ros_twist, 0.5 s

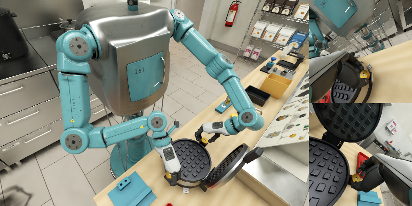R 446 -156 897, 7 -3 -100, 93 -35 8, 31, tips 16 21 125, 21 67 125, 4 68 125. L 445 82 897, -5 -3 -100, 85 53 -6, 28, tips 15 -25 124, 21 -67 125, 4 -69 125. Base. Camera 578 -392 1495, -53 52 -67, 68 73 4

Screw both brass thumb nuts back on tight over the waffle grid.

right_twist: {linear: {x: -0.006, y: 0.003, z: 0.001}, angular: {x: 0.00, y: 0.02, z: 2.02}}
right_gripper: {position: 0.041}
right_thumb: {thumb_x: -0.002, thumb_y: -0.006, thumb_z: 0.000}
right_index: {index_x: 0.000, index_y: 0.010, index_z: 0.000}
right_middle: {middle_x: 0.000, middle_y: 0.008, middle_z: 0.000}
left_twist: {linear: {x: 0.001, y: -0.003, z: 0.001}, angular: {x: 0.01, y: -0.01, z: 1.87}}
left_gripper: {position: 0.041}
left_thumb: {thumb_x: 0.000, thumb_y: 0.008, thumb_z: 0.000}
left_index: {index_x: 0.001, index_y: -0.008, index_z: 0.000}
left_middle: {middle_x: 0.000, middle_y: -0.007, middle_z: 0.000}
cmd_vel: {linear: {x: 0.000, y: 0.000}, angular: {z: 0.000}}
